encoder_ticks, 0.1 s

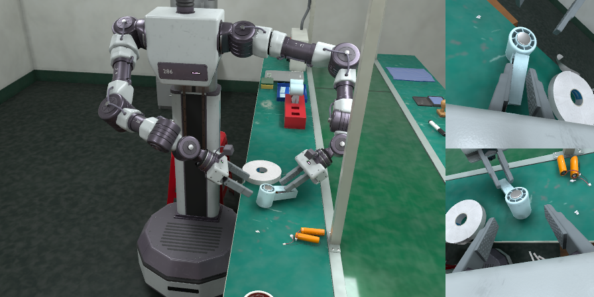R joints 59 -4 -68 64 -54 1 -140, 469 274 831, -14 81 -57, 98 17 0, 84. L joints 55 83 -96 90 -14 43 -127, 424 384 801, 35 -76 -54, -86 -49 13, 24. Torso joints 680. Camera 1569 339 1562, -87 -11 -48, -13 99 1
2714,2003,1269,2782,1431,2060,450,84,2674,2993,958,3071,1890,2541,598,24,680

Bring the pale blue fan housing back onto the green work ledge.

2712,1981,1257,2745,1448,2065,435,84,2665,2985,955,3062,1902,2543,599,0,680
